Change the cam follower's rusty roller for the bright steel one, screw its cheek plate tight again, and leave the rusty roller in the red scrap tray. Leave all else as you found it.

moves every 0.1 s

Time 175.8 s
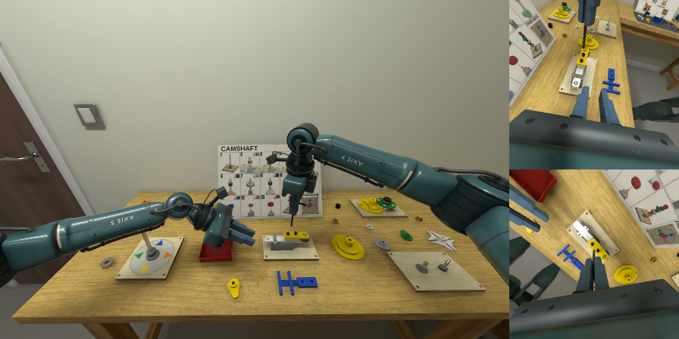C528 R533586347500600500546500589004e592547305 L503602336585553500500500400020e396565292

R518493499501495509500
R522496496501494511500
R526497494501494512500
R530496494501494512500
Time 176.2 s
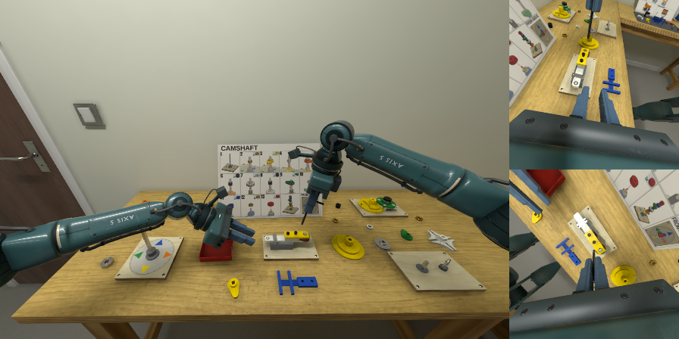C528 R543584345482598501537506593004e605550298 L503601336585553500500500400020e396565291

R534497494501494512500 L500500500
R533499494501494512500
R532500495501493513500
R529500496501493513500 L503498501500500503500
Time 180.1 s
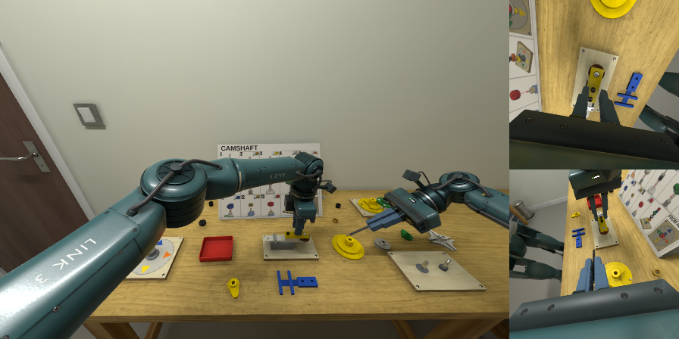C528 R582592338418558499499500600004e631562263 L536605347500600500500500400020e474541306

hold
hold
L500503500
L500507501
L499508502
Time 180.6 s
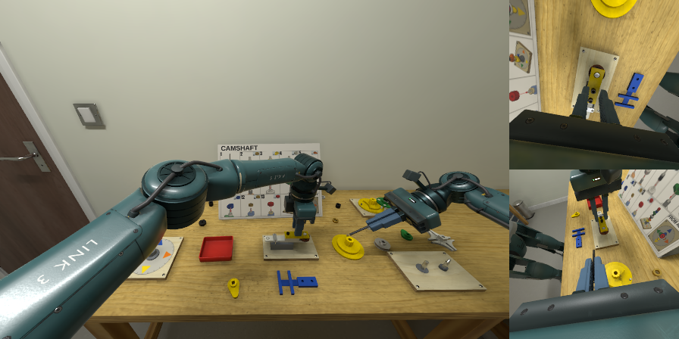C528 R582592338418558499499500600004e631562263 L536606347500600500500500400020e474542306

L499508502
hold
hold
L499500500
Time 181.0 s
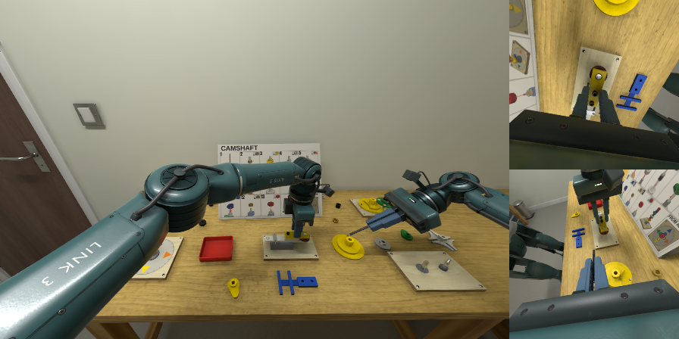C528 R582592338418558499499500600004e631562263 L536608347500600500500500400020e474543306

hold
hold
L500500500500500500494
L500499500
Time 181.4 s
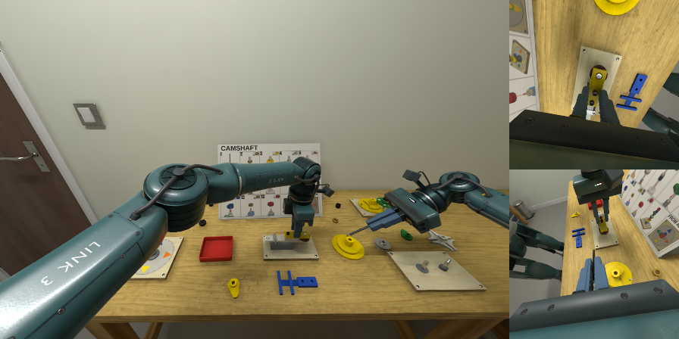C528 R582592338418558499499500600004e631562263 L536608347500600500500500400017e474543306

hold
hold
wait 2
L500500500500500500496
hold
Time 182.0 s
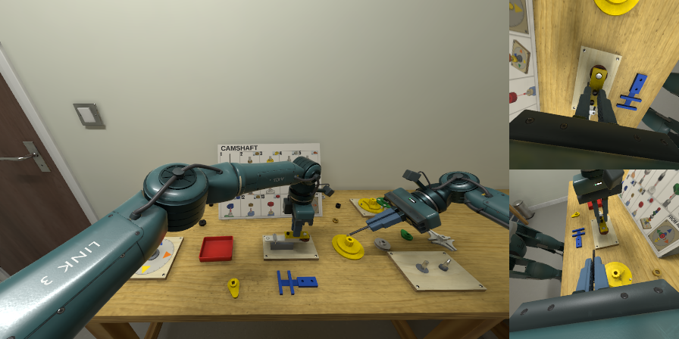C528 R582592338418558499499500600004e631562263 L536608347500600500500500400011e474543306

L500500500500500500497
L500500501
hold
L500500501500500500497
hold
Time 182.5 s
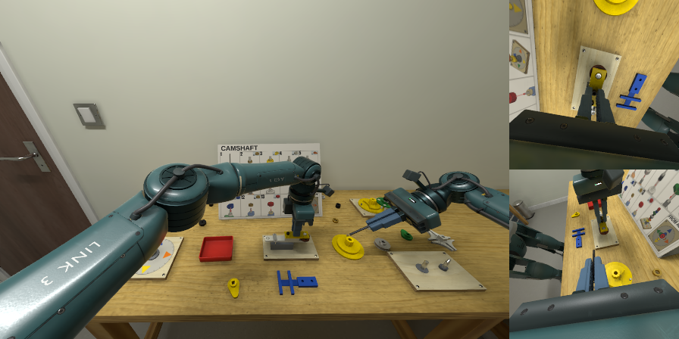C528 R582592338418558499499500600004e631562263 L536608347500600499500499400009e474543306

L500500500
hold
hold
L500500500500498500500
L500500500500491500500
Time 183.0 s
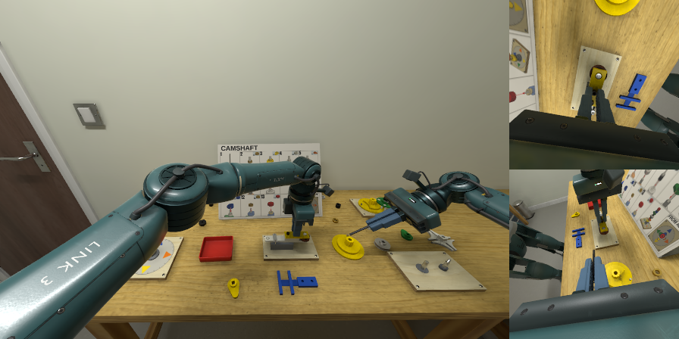C528 R582592338418558499499500600004e631562263 L536608347500600499503499400009e474543306

L500500500500484500500
L500500500500481500500
L500500500500480500500
L500500500500480500500
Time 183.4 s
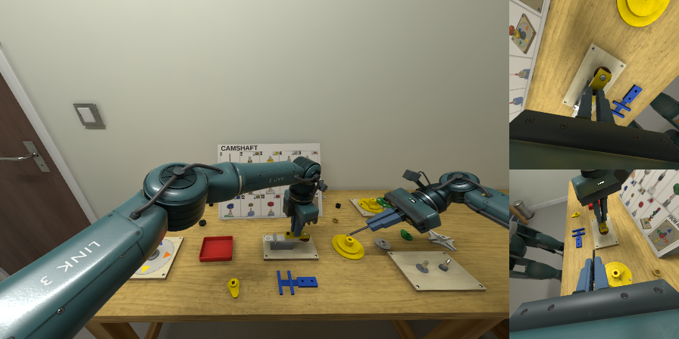C528 R582592338418558499499500600004e631562263 L536608347500600499532499405009e474542306

L500500500500480500500
L500500500500480500500
L500500500500480500500
L500500501500480500500
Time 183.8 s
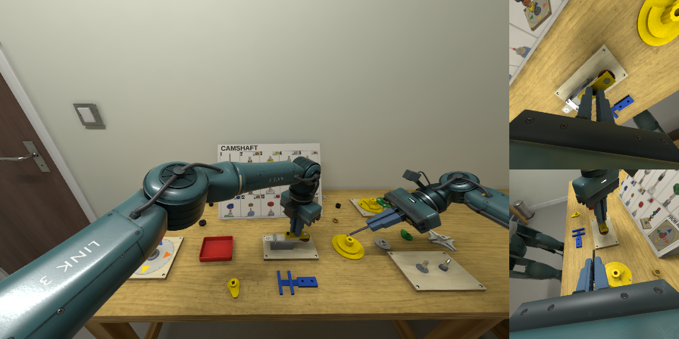C528 R582592338418558499499500600004e631562263 L536608347500600499560499420009e474542306

L500500501500480501500
L500500501500480501500
L500500500500480500500
L500500500501480500500
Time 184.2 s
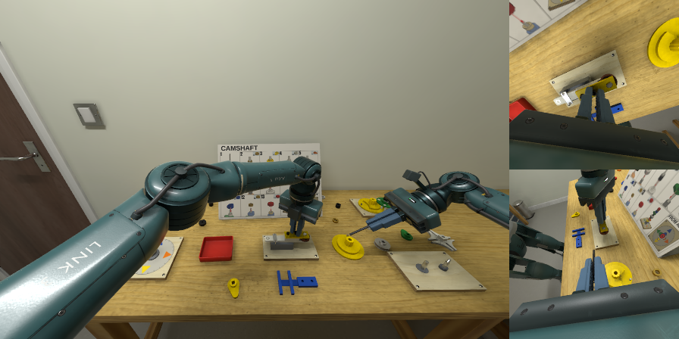C528 R582592338418558499499500600004e631562263 L536608347500600499582499442009e474542306

L500500500501485500500
L500500500500493500500
hold
hold
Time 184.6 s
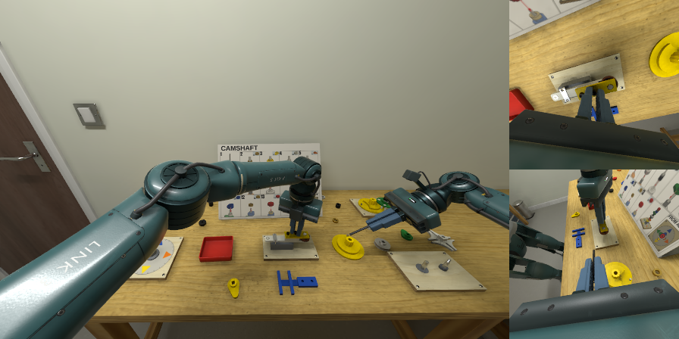C528 R582592338418558499499500600004e631562263 L536608347500600499587500451009e474541306

L500500500500497500500
L500500500500478500500
L500500500500458500500
L501500500500449500500
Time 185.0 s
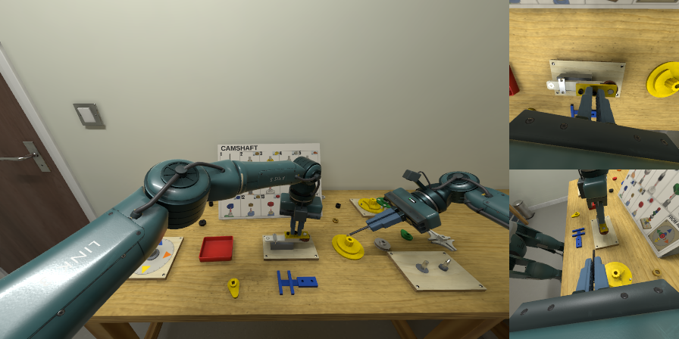C528 R582592338418558499499500600004e631562263 L536608347500600499600500491009e474541306

L501500500500448500500
L500500500500448500500
L500500500500448500500
L500499501500447501500
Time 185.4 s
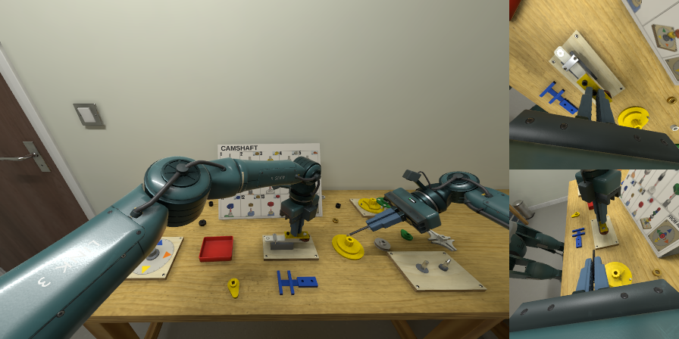C528 R582592338418558499499500600004e631562263 L536608347500600500576500565009e475540305

L500499501500448501500
L500500501500448500500
L500500500501448500500
L500500500500459500500
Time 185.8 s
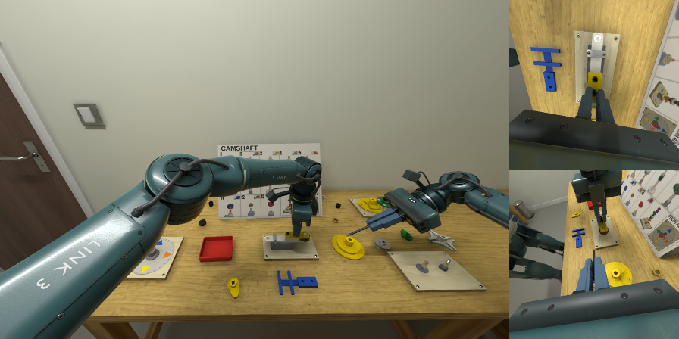C528 R582592338418558499499500600004e631562263 L536608347500600500508500600009e476538305

L501500500500482500500
L500500500500496500500
L500500500
hold
L500499500
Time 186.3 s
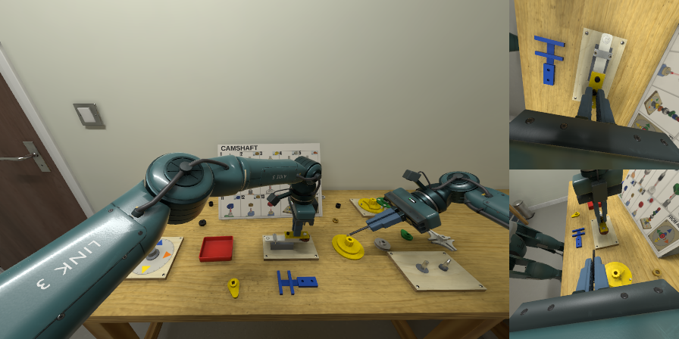C528 R582592338418558499499500600004e631562263 L536608347500600500499500600009e476538305

L500498500
L500498500
hold
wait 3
L500499500
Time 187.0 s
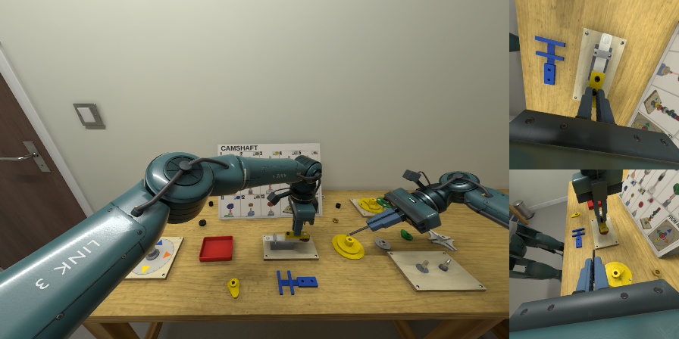C528 R582592338418558499499500600004e631562263 L536607347500600500499500600009e476538305

hold
L500499500
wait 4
L500499500
hold
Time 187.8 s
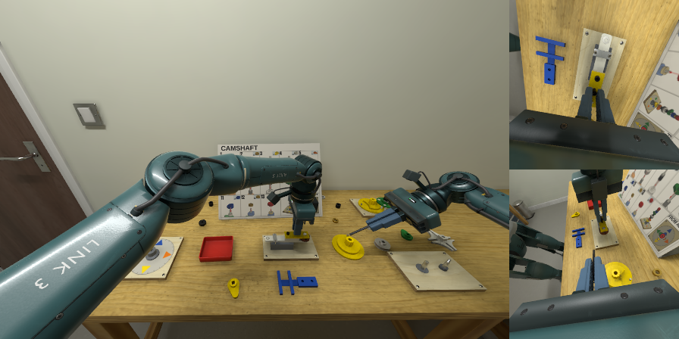C528 R582592338418558499499500600004e631562263 L536607347500600500499500600009e476537305

hold
hold
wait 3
L499494500500501500505
L499487500500503500500
